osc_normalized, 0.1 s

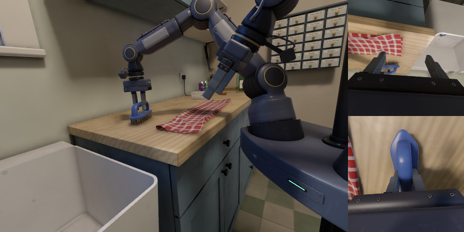R 510 -399 982, 0 0 -100, 91 -42 0, 26. L 300 -82 1054, 44 -37 -82, 64 77 0, 89. Camera 473 313 1095, -15 -96 -23, -98 17 -8

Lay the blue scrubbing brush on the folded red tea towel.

[-0.059, -0.010, 0.034, 0.000, 0.000, -0.011, 1.00, 0.000, 0.000, 0.000, 0.000, 0.000, 0.000, -0.62]
